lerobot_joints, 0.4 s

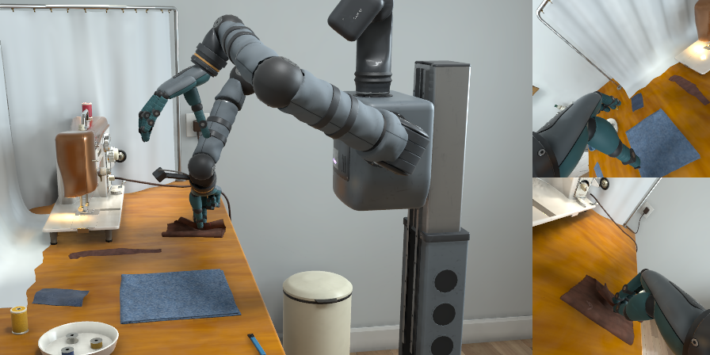R joints -64 141 25 107 78 -83 159, 383 -369 31, -3 -17 -99, -12 -98 17, 0, tips 14 38 126, 24 48 125, 5 49 126, -10 43 57, -22 42 51. L joints 117 19 -80 95 81 -97 75, 451 -1 323, 0 0 -100, -100 0 0, 96, tips 15 12 123, 21 -106 124, 4 -106 125, -13 -107 122, -28 -104 102. Torso joints 630. Camera 500 1366 545, -16 -96 -22, -99 16 0
{"right_j1.pos": -64.0, "right_j2.pos": 140.8, "right_j3.pos": 25.4, "right_j4.pos": 106.9, "right_j5.pos": 78.1, "right_j6.pos": -83.2, "right_j7.pos": 159.4, "right_grip.pos": 0, "right_thumb_x.pos": 14.1, "right_thumb_y.pos": 38.4, "right_thumb_z.pos": 125.6, "right_index_x.pos": 24.4, "right_index_y.pos": 48.1, "right_index_z.pos": 125.0, "right_middle_x.pos": 5.3, "right_middle_y.pos": 49.3, "right_middle_z.pos": 125.9, "right_ring_x.pos": -9.9, "right_ring_y.pos": 42.7, "right_ring_z.pos": 56.6, "right_little_x.pos": -22.0, "right_little_y.pos": 41.7, "right_little_z.pos": 51.3, "left_j1.pos": 117.3, "left_j2.pos": 19.0, "left_j3.pos": -80.1, "left_j4.pos": 94.9, "left_j5.pos": 81.3, "left_j6.pos": -97.4, "left_j7.pos": 74.6, "left_grip.pos": 100, "left_thumb_x.pos": 15.1, "left_thumb_y.pos": 12.0, "left_thumb_z.pos": 123.1, "left_index_x.pos": 21.1, "left_index_y.pos": -105.7, "left_index_z.pos": 124.2, "left_middle_x.pos": 4.0, "left_middle_y.pos": -106.2, "left_middle_z.pos": 125.3, "left_ring_x.pos": -12.5, "left_ring_y.pos": -106.9, "left_ring_z.pos": 121.5, "left_little_x.pos": -28.1, "left_little_y.pos": -104.4, "left_little_z.pos": 102.2, "t1.pos": 630.0}

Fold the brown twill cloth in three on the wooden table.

{"right_j1.pos": -65.9, "right_j2.pos": 140.5, "right_j3.pos": 30.8, "right_j4.pos": 107.5, "right_j5.pos": 78.3, "right_j6.pos": -87.3, "right_j7.pos": 160.5, "right_grip.pos": 39, "right_thumb_x.pos": 15.4, "right_thumb_y.pos": 21.1, "right_thumb_z.pos": 124.1, "right_index_x.pos": 23.9, "right_index_y.pos": 71.9, "right_index_z.pos": 124.8, "right_middle_x.pos": 6.7, "right_middle_y.pos": 72.9, "right_middle_z.pos": 125.1, "right_ring_x.pos": -9.8, "right_ring_y.pos": 40.2, "right_ring_z.pos": 65.2, "right_little_x.pos": -21.4, "right_little_y.pos": 39.0, "right_little_z.pos": 56.9, "left_j1.pos": 117.3, "left_j2.pos": 19.0, "left_j3.pos": -80.2, "left_j4.pos": 95.0, "left_j5.pos": 81.3, "left_j6.pos": -97.4, "left_j7.pos": 74.6, "left_grip.pos": 100, "left_thumb_x.pos": 15.1, "left_thumb_y.pos": 12.0, "left_thumb_z.pos": 123.1, "left_index_x.pos": 21.1, "left_index_y.pos": -105.7, "left_index_z.pos": 124.2, "left_middle_x.pos": 4.0, "left_middle_y.pos": -106.2, "left_middle_z.pos": 125.3, "left_ring_x.pos": -12.5, "left_ring_y.pos": -106.9, "left_ring_z.pos": 121.5, "left_little_x.pos": -28.1, "left_little_y.pos": -104.4, "left_little_z.pos": 102.2, "t1.pos": 630.1}
